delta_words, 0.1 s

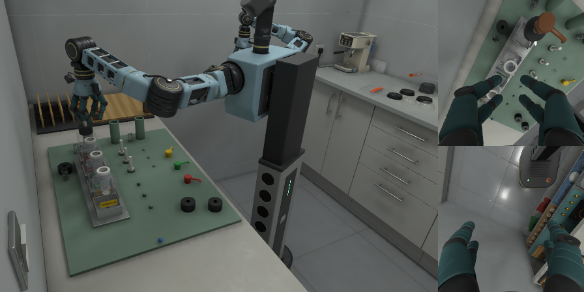R 146 452 1727, 0 100 0, -60 0 -80, 112, tips 19 -66 131, 19 66 131, -19 66 131, -19 -66 131. L -395 472 1011, 0 100 0, 50 0 87, 28, tips 19 22 131, 19 -22 131, -19 -22 131, -19 21 131. Base. Camera 736, 3 48 88, 100 -6 0

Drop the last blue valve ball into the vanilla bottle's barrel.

L up 3 tipaway 0 open 1t500500500i500500500m500500499r500500500 B500500500
